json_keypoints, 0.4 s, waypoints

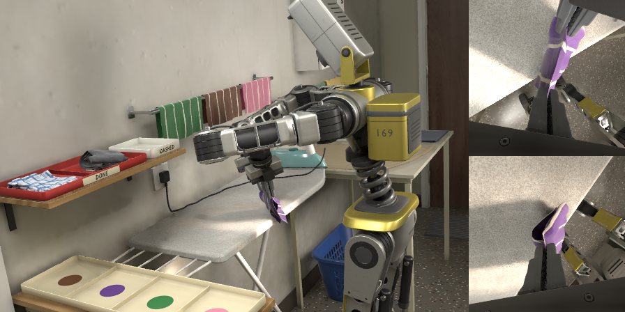R 400 -15 968, -31 -1 -95, -66 -72 22, 3. L 332 49 968, 3 -31 -95, -64 -74 22, 3. Base. Camera -519 1482 1513, 55 -80 -24, -84 -54 -10
{"right": {"points": [436.7, -14.2, 1082.3, 407.4, -6.9, 965.6, 392.0, -23.6, 970.8]}, "left": {"points": [328.5, 86.1, 1082.5, 324.9, 40.6, 970.9, 339.5, 57.5, 965.9]}, "base": [0.0, 0.0, 0.000]}

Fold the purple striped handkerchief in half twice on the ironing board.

{"right": {"points": [457.8, 9.7, 1048.9, 426.9, 15.5, 932.3, 410.3, -2.6, 938.6]}, "left": {"points": [351.8, 112.2, 1050.5, 346.6, 65.3, 939.8, 359.3, 80.0, 934.8]}, "base": [0.2, 0.0, 0.000]}
